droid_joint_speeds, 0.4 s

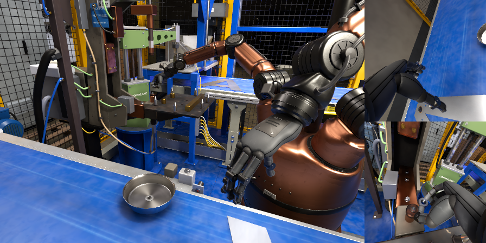R joints 104 45 69 82 -85 27 79, 370 -729 150, 49 8 -87, 17 -98 0, 9, tips 15 24 90, 15 53 92, 5 37 56, -9 35 50. L joints -17 8 -22 115 -42 21 31, 499 256 239, 0 0 -100, -99 -12 0, 81, tips 13 10 103, 18 -89 104, 3 -89 105, -11 -90 102. Torso joints 8. Camera 724 482 463, -37 -84 -38, -92 40 2

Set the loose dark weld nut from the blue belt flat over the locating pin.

[-0.10, -0.01, -0.12, 0.05, -0.18, -0.05, 0.24, 0.94, 0.000, 0.000, 0.000, 0.000, 0.000, 0.000, 0.000, 0.000, 0.000, 0.000, 0.000, 0.000, 0.00, 0.00, 0.00, 0.00, 0.00, 0.00, 0.00, 0.00, 0.000, 0.000, 0.000, 0.000, 0.000, 0.000, 0.000, 0.000, 0.000, 0.000, 0.000, 0.000, 0.000]
